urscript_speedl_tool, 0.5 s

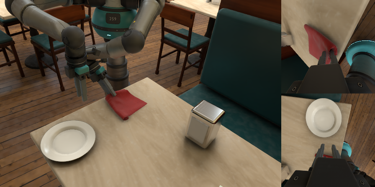R -194 513 627, 0 100 -1, -68 0 74, 25. L -107 651 812, 55 79 -26, -72 61 34, 15. Camera 1429, 3 62 79, 100 -5 0

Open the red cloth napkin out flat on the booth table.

speedl(in_tool([-0.003, 0.001, 0.000, 0.00, 0.00, 0.00]), a=5) # right
rq_move(176) # right
speedl(in_tool([-0.037, -0.033, -0.067, -0.29, 0.05, 0.13]), a=5) # left
rq_move(204) # left
